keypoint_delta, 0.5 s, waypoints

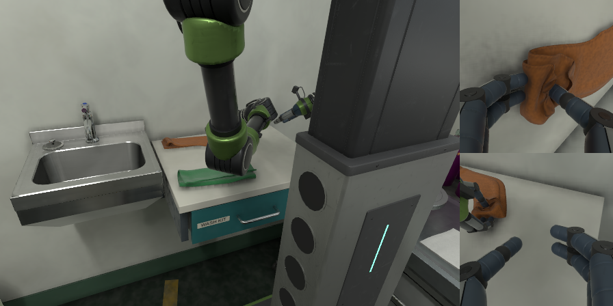R 219 388 1060, -58 64 51, 66 0 75, 34, tips 0 -26 146, 12 25 147, -12 25 147. L 23 496 1048, -26 92 28, -74 -38 56, 24, tips 0 22 145, 12 -18 145, -12 -20 146. Base. Camera 1337, 2 46 89, 100 -4 0

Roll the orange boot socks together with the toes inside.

R500500500496500497502500504t500500500i500499500m500500500 L507511494484483513462482530t500493500i500506501m500507500 B500500500
